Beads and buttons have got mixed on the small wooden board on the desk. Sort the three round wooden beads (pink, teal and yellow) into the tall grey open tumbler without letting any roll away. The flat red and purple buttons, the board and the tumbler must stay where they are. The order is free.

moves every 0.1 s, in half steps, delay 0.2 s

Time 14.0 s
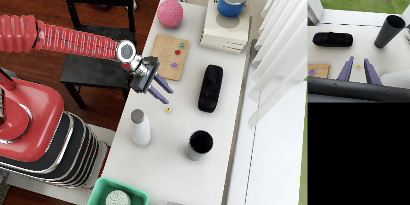C567 R511759355558578474460499408036

R504566491
R502546493
R501524496
R500510498
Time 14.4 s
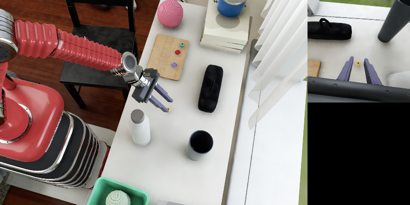C567 R511772353558577475460500408036

hold
hold
R502506500
R506518500
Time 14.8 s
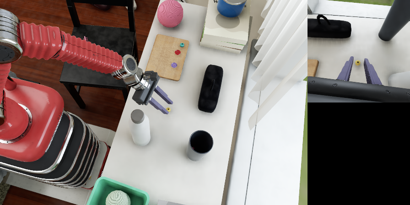C567 R511773353558577475460500408036

R508524498
R508520498500500500480
R505512497
R504506499
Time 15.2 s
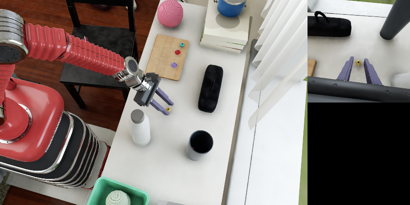C567 R513777353558577475460500408036

hold
R500498500
hold
hold
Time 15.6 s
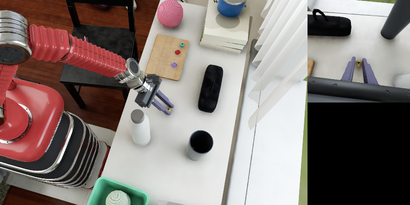C567 R513779353558577475460500408019

hold
R498496499500500500497
hold
hold
hold
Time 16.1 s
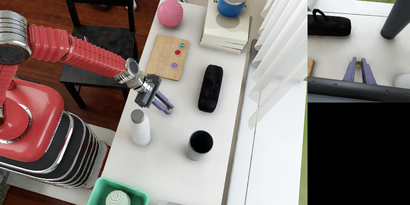C567 R513779353558577475460500408018

R500482502
R500464500
R500440500
R500422498
R501404498
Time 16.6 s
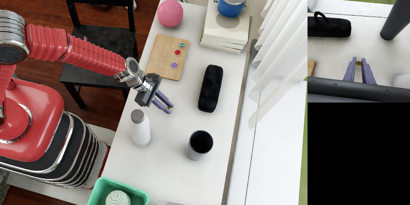C567 R513774353558577475460500408018

R502394493
R505390488501500504500
R507392486501500506500
R510398481505500511500
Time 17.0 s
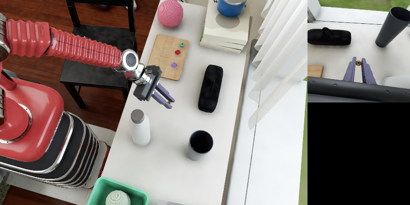C567 R514755352558577475460500408018

R511404477508500516500
R518408465512502524500
R524414455513500528500
R534434440514500530500
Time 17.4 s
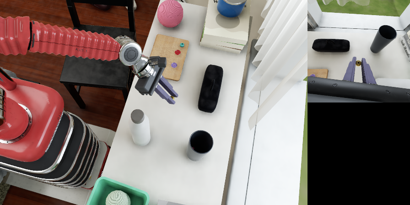C567 R517733346549585479459501409018

R541454428514500530500
R547484418514502530500
R548504413513502528500
R545520418512500524500
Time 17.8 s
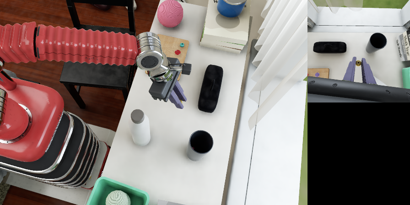C567 R523723334532594487459502409018

R541526428511500520500
R538526437508500516500
R535524442506502515500
R529516451504502509500
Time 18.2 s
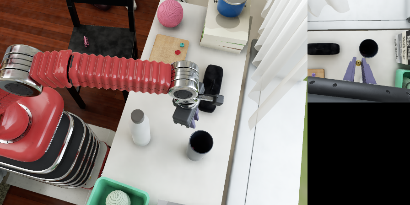C567 R532728318516599496458503409018

R522510464501500506500
R511500479500500502500
R506500490
hold
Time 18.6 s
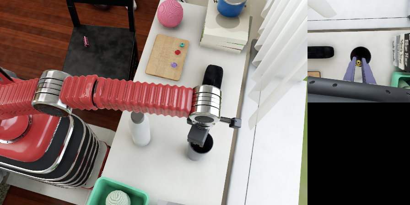C567 R537731309509600499457503410018

hold
hold
hold
R498520500500500502500
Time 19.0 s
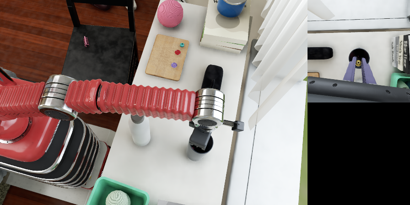C567 R538731308509600499457503410018

R496544499500500506500
R498570499501500510500
R502580500501500510500
R500594500502500510500
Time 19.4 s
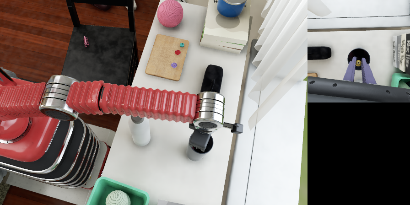C567 R537740308506600499457501410018

R498592500502500508500
R498584500
R500572500500500502504
R500546500
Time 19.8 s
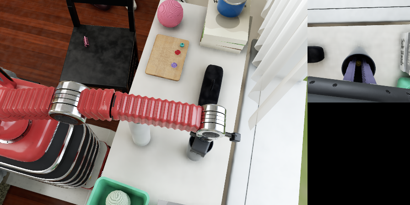C567 R537761308500600500457500410018

R500526500
R498506500500500498500
R498500500
hold
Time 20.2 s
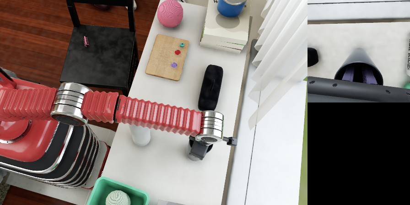C567 R537767308500600500457500410022

hold
hold
hold
hold
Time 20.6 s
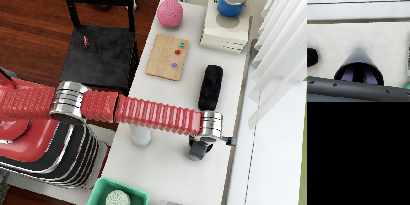C567 R537766308500600500457500410022

R500468500
R500436500
R500404500499500496500
R499390502499500494500
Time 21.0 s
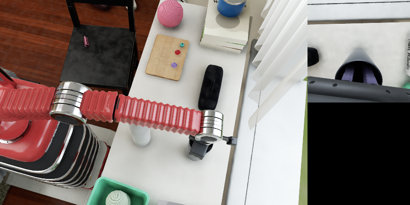C567 R537759308500600500457500410022

R498380507498500490500
R496390516499498490500
R492424541499494488500
R491464568499492488500
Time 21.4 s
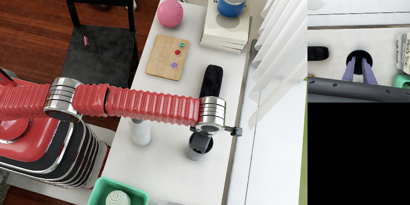C567 R537736310507600499458502409022

R488486590497488486503
R486498600497484482500
R485504611497482478506
R486512615498480476500
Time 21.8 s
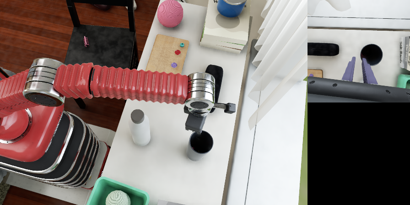C567 R536735326516599498465504406022

R488516615497478474509
R488518615497476474500
R488518615497476474504
R490520616497478474500
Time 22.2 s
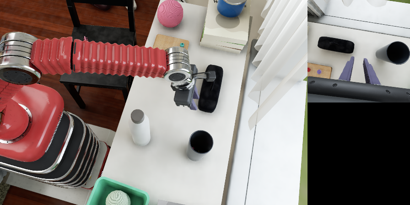C567 R533739353536593500483506402035

R490522614497478472500
R488524615497478472500
R488526615497478474500
R490528614496478476500
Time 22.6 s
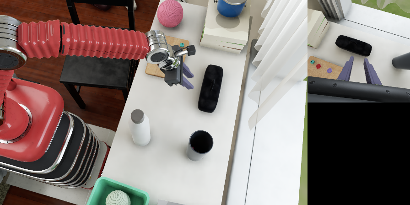C567 R531744376553585504500505400035

R489530612497478478500
R490528608498482478500
R489530604499484482500
R489534604499488488500
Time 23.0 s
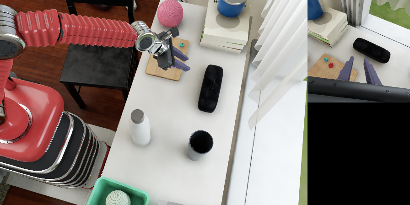C567 R530750396563577509513501401035

R489538604500492492500
R489542604
R490544599
R495544586
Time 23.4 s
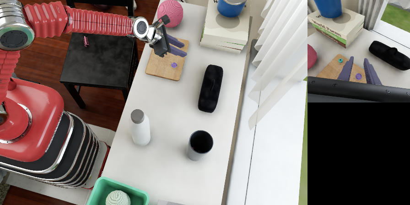C567 R528760420567573513519500402035

R500542566
R505534542
R506524523
R504512509
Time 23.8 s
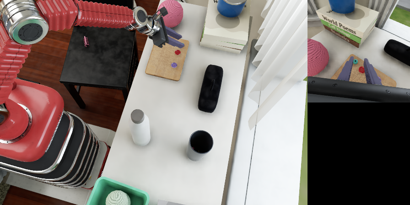C567 R528768432567573513519500402035

hold
hold
R500498498
R506508499
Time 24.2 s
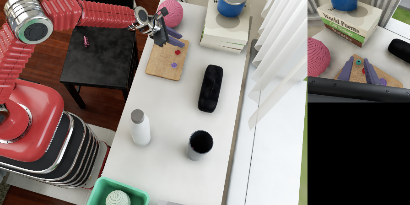C567 R528770433567573513519500402035

R513520501
R515524500
R513518501500500500481
R506512500
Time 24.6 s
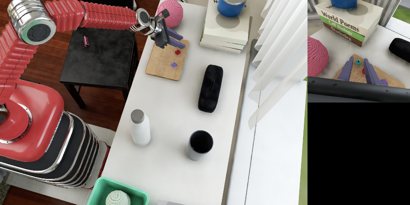C567 R530774433567573513519500402035

R502506501
hold
hold
R500496500
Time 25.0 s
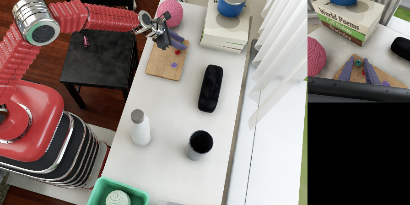C567 R531776433567573513519500402020

hold
hold
R500498500500500500497
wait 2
R500482498
R499464494
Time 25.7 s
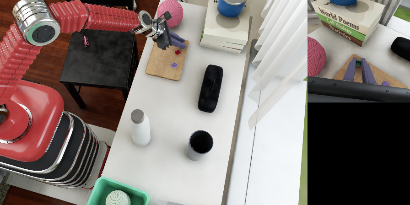C567 R531776433567573513519500402018

R501446479
R504438460
R506436434
R507440416
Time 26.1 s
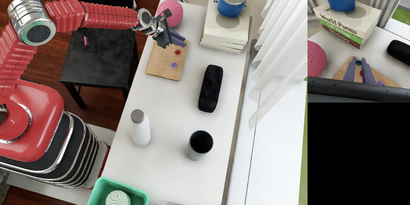C567 R532767429567573513519500402018

R508446403
R509450399
R509456397501506506500
R508460395501512512500
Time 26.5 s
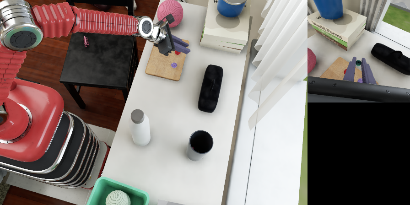C567 R533756410567573513519500402018

R506462395503514518500
R506464395501516520500
R506466393502520522500
R506470393502522522500
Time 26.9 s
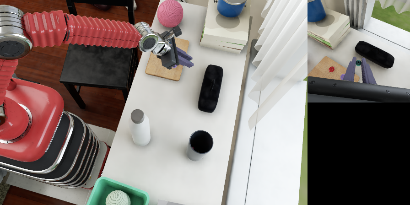C567 R535749389560579509510504401018

R505470391504522524500
R503470392504522524500
R503470392502522524500
R503472392502522524500
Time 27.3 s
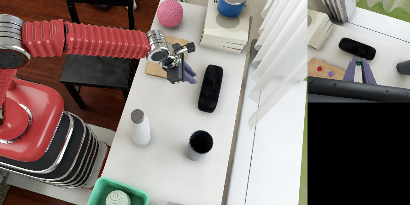C567 R535742364546589502492507401018

R503474392502522524500
R503474392504522524500
R504474394504522524500
R503474392502522524500
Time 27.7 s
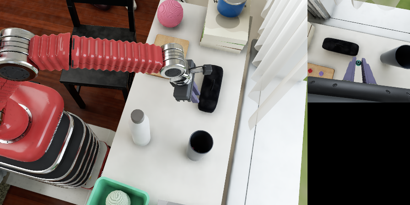C567 R536737342530595499475507403018

R504476394502520522500
R504476394501518520500
R504480404502514516500
R505484420502512514500
